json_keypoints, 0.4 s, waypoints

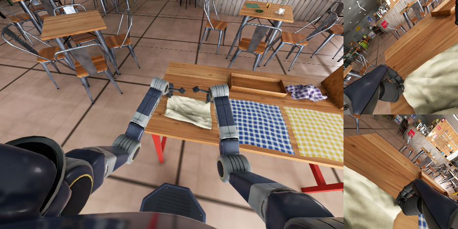R 660 -101 69, 6 0 -100, 99 -8 6, 0, tips 16 52 119, 21 55 124, 4 54 125, -12 51 121, -28 53 109. L 652 139 65, 6 0 -100, -100 3 -6, 0, tips 16 -49 120, 20 -60 126, 4 -54 124, -13 -52 122, -28 -53 109. Base. Head 12 54. Camera 106 15 660, 57 12 -81, 20 -98 0
{"right": {"points": [652.5, -100.4, 189.0, 649.8, -100.1, 68.6, 669.7, -101.7, 69.8], "thumb": [16.1, 52.5, 118.8], "index": [20.6, 55.4, 124.3], "middle": [4.1, 54.3, 124.5], "ring": [-12.4, 50.9, 121.3], "little": [-28.0, 53.4, 109.4]}, "left": {"points": [644.9, 139.0, 185.2, 642.4, 139.1, 64.8, 662.3, 138.5, 66.0], "thumb": [16.1, -49.0, 119.8], "index": [20.4, -60.3, 126.1], "middle": [4.3, -54.1, 124.0], "ring": [-12.9, -51.5, 121.7], "little": [-28.1, -53.1, 109.1]}, "base": [0.0, 0.0, 0.000], "head": [0.201, 0.949]}

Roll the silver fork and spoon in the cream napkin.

{"right": {"points": [632.4, -106.1, 208.8, 635.7, -106.1, 88.5, 655.6, -106.8, 90.7], "thumb": [18.1, 66.3, 110.8], "index": [19.8, 41.2, 118.2], "middle": [4.7, 47.6, 121.4], "ring": [-12.4, 50.8, 121.3], "little": [-27.9, 54.3, 109.4]}, "left": {"points": [625.7, 138.3, 200.2, 629.4, 138.3, 79.8, 649.2, 137.4, 82.1], "thumb": [18.3, -65.2, 111.4], "index": [19.6, -40.3, 118.0], "middle": [4.6, -48.9, 121.2], "ring": [-12.9, -51.4, 121.8], "little": [-28.0, -53.1, 109.1]}, "head": [0.199, 0.949]}
